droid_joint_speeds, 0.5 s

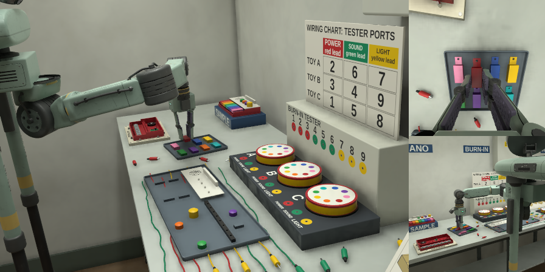R joints 31 102 -89 108 -79 87 -21, 662 190 51, 1 0 -100, 99 14 1, 21. Torso joints 617. Base. Camera 420 -1267 522, 20 93 -31, 97 -24 -9

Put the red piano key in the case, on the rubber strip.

[0.00, 0.03, 0.04, -0.01, 0.04, 0.03, 0.00, 0.86, 0.000, 0.000, 0.000, 0.000]
